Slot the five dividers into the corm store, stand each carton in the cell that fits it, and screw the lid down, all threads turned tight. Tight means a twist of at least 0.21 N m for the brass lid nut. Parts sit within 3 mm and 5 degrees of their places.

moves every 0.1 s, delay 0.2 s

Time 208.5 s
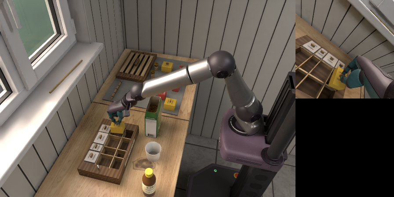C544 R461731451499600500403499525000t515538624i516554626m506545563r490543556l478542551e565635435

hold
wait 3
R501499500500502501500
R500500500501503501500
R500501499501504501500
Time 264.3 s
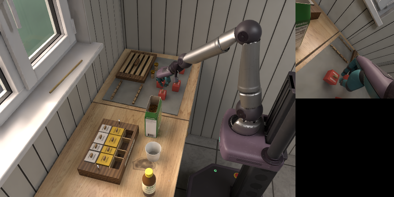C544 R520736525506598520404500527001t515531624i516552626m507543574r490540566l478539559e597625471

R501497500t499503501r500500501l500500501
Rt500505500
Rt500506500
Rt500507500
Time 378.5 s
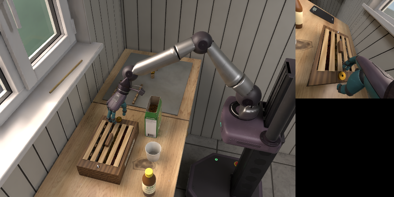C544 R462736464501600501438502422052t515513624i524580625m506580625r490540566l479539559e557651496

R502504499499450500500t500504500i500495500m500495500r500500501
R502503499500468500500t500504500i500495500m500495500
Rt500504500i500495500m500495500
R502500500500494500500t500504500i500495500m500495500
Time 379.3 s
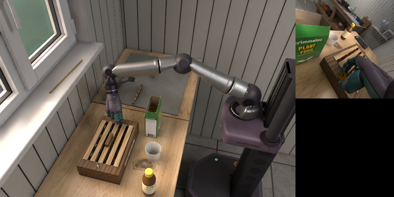C544 R462738464500600500518500402031t515523625i524569625m506569625r490540566l479539559e541677494

R502499500t499505500i500495500m500495500
Rt500501500i500499500m500499500
Rt500506498i499498499m500498498r500500499
Rt501511497i499496499m500496498r500500497l500500498
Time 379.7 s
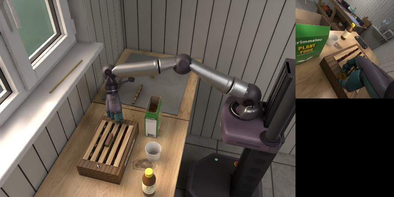C544 R462738463500600500518500402022t515527625i524564626m506564626r490540566l479539559e541677494

Rt501514496i499494498m500494497l501500497
Rr500500497
Ri499493498m500493498r500500497l501501497
Rr500500497
Rt501513497r500500497l500500498
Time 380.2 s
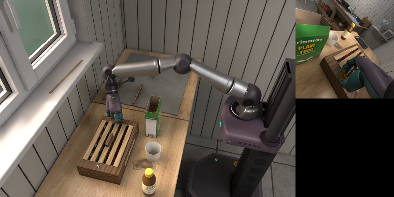C544 R462738464500600500518500402020t515528624i524564625m506564625r490540563l479539557e541677494

Rr500500497l500500498
hold
R501499501500505500500
R501499501500514500500r500501498l500501498
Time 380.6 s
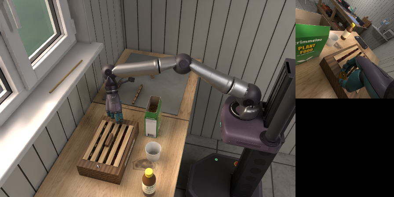C544 R462738463500600500518500402020t515528624i524563625m507563625r490540559l479539554e541677494

R501499501500523501500
R501499501500530501500
R501499501500534501500r499501499l500501499
R501499502500538500500
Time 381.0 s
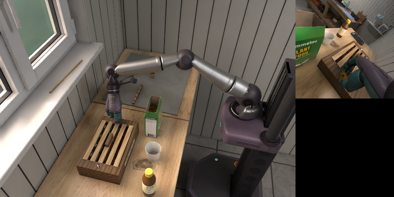C544 R462738463500600500502500400020t515528624i524563625m507563625r491541557l479540552e544673497

R501499502500541500500
R501499502500545501500t502513496r500502499l500501500e528458492
R501498502500549501500
R501498501500552501500
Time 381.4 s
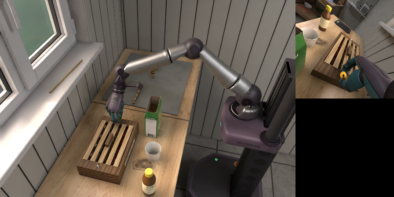C544 R462738463501600500459501409020t515528624i524563625m507563625r490541557l478541551e552660500

R500498501500550501500
R500498501500546501500
R500498500500540501500
R500498500500534501500
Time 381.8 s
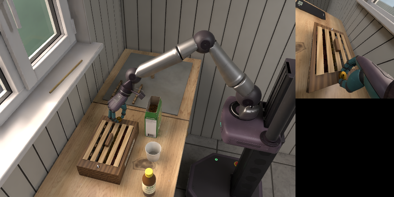C544 R462738464501600500416501446020t516528624i524563625m507563625r490543556l478542551e561646492

R501498500500530501500
R501498500501527500500
R501498500501525500500
R501498500501524500500
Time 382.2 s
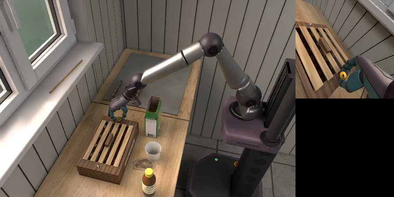C544 R462738464500600499401500484020t516528624i524563625m507563625r490543556l478542551e564640476

R501498500500524500500
R501498500500524500500
R501498499500525500500
R501498499501527500500
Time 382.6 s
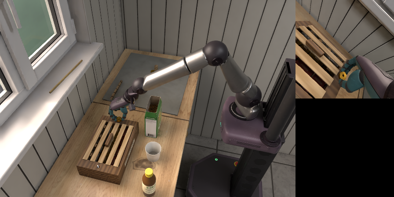C544 R462738464500600500401500512020t516528624i524563625m507563625r490543556l478542551e565640460

R502498499501531500500
R501498499501536500500
R502498499500542500500
R502498499500548500500
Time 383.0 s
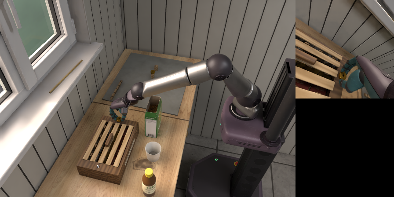C544 R462738463500600500410500543020t515528624i524563625m507563625r490543556l478542551e566644443

R502499499500552500500
R501499499501553500500
R501500500501550499500
R502500500500547499500
